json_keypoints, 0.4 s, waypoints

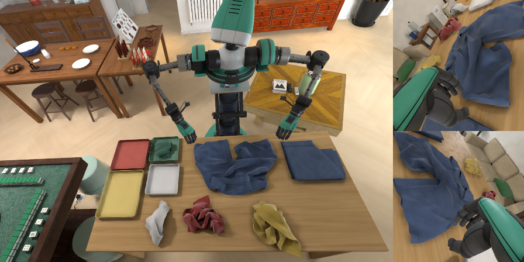R 444 -279 164, 0 0 -100, 71 71 0, 32, tips 15 23 124, 21 71 125, 4 71 125, -13 71 122, -27 73 109. L 445 263 165, 0 0 -100, -71 71 -1, 32, tips 15 -23 124, 21 -70 125, 4 -70 125, -12 -71 122, -28 -72 109. Base. Camera 1128 -149 1108, -61 -8 -79, -1 100 -9
{"right": {"points": [443.2, -279.6, 283.9, 425.1, -297.8, 163.8, 462.1, -260.9, 164.0], "thumb": [15.0, 23.3, 124.4], "index": [21.4, 70.6, 125.5], "middle": [4.0, 70.6, 125.0], "ring": [-12.6, 70.5, 121.7], "little": [-27.4, 73.0, 108.8]}, "left": {"points": [444.7, 263.0, 284.8, 426.9, 280.9, 164.7, 463.5, 244.1, 165.0], "thumb": [15.2, -23.4, 124.4], "index": [21.0, -70.2, 125.5], "middle": [3.9, -70.3, 125.3], "ring": [-12.2, -70.5, 122.0], "little": [-27.9, -72.3, 109.1]}, "base": [0.0, 0.0, 0.000]}

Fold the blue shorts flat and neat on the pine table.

{"right": {"points": [424.8, -269.1, 263.1, 401.3, -291.8, 142.9, 449.4, -246.0, 143.2], "thumb": [15.0, 16.0, 124.4], "index": [21.3, 77.7, 125.5], "middle": [4.0, 77.7, 125.0], "ring": [-12.6, 77.7, 121.7], "little": [-27.4, 80.0, 108.9]}, "left": {"points": [410.5, 115.2, 262.9, 383.8, 135.1, 143.0, 436.7, 95.5, 142.9], "thumb": [15.3, -16.1, 124.3], "index": [21.0, -77.3, 125.4], "middle": [3.9, -77.4, 125.3], "ring": [-12.2, -77.6, 121.9], "little": [-27.1, -79.4, 109.1]}, "base": [0.1, 0.0, 0.000]}
